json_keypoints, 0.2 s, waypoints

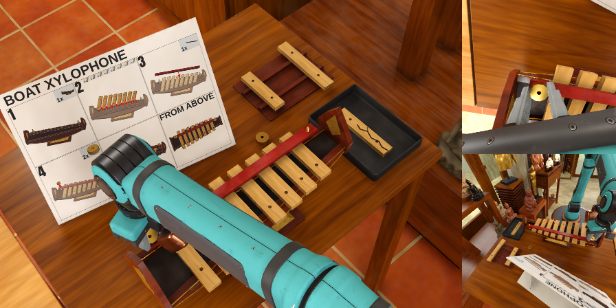R 705 219 141, 1 1 -100, 55 -84 0, 28. Camera 160 292 1140, 52 -24 -82, -49 -87 -5
{"arm": {"points": [704.5, 218.3, 261.3, 692.1, 239.1, 141.3, 718.4, 199.0, 141.3]}}

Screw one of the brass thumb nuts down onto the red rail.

{"arm": {"points": [704.7, 218.7, 260.9, 688.1, 245.2, 140.9, 722.6, 193.3, 140.9]}}
